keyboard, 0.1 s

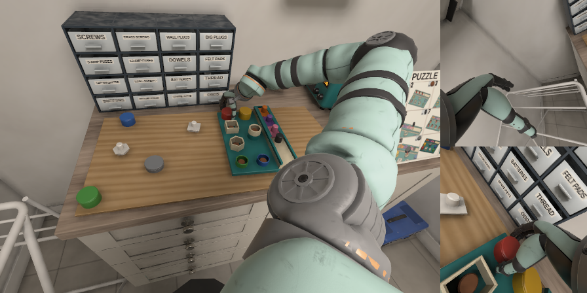R 63 444 614, -2 100 1, -47 -2 88, 60, tips 13 3 105, 20 75 106, 5 75 105. L -469 121 32, 0 100 0, 78 0 -62, 81, tips 13 10 103, 18 -89 104, 3 -90 105. Base. Head -52 42. Camera 490, 5 71 70, 100 -8 0

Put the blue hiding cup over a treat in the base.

R> r4 w1
